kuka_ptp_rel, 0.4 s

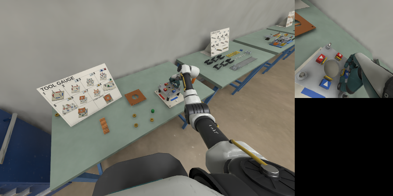R joints 49 19 53 33 -71 -31, 650 -371 935, 0 2 -100, 95 32 1, 17, tips 17 24 106, 18 68 108, 6 44 67, -10 42 59, -21 41 54. Torso joints 402. Base. Head -12 48. Camera 75 -21 1502, 64 -14 -75, -21 -98 0

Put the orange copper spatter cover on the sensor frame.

PTP_REL {A1 0.53, A2 0.34, A3 3.63, A4 -0.82, A5 -3.69, A6 1.85}
GRIP(20.5)
SET_middle({middle_x 0.0, middle_y -0.4, middle_z 5.4})
SET_ring({ring_x 0.0, ring_y -0.1, ring_z 1.4})
SET_little({little_x -0.2, little_y -0.3, little_z 2.3})
